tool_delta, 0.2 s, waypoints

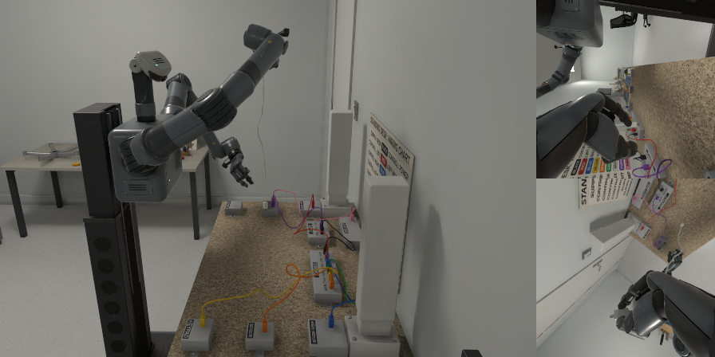R 20 81 1596, 12 -26 96, 13 96 24, 3, tips 15 32 123, 24 58 125, 6 45 63, -14 43 56. L -88 631 1723, 67 64 -38, 33 20 92, 14, tips 17 -25 124, 25 -68 125, 6 -43 75, -13 -40 67. Base. Camera 808, 0 34 94, 100 0 0

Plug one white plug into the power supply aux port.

R500499499500500500498t503509498i499491496m500500500r500500500 L499500499500500500500t500500500i500499500m500500500r500500499 B500500500
